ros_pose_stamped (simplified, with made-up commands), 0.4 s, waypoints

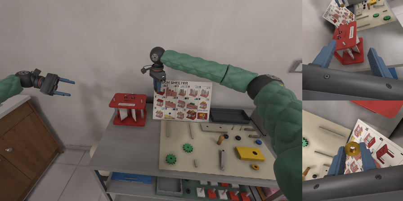R 837 -196 1149, 0 -1 -100, 95 33 0, 29. L 856 302 1198, -11 -95 -31, -79 27 -55, 65. Base. Camera 153 -16 1570, 79 -16 -59, -20 -98 0
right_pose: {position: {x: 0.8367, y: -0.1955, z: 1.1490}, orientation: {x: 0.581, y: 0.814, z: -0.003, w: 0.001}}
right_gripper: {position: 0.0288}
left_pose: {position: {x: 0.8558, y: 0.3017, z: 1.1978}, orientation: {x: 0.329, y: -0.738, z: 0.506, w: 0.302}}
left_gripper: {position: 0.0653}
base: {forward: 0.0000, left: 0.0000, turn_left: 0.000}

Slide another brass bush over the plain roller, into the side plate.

right_pose: {position: {x: 0.9037, y: -0.0609, z: 1.1624}, orientation: {x: 0.461, y: 0.887, z: -0.002, w: 0.002}}
right_gripper: {position: 0.0000}
left_pose: {position: {x: 0.8560, y: 0.3020, z: 1.1974}, orientation: {x: 0.329, y: -0.738, z: 0.506, w: 0.302}}
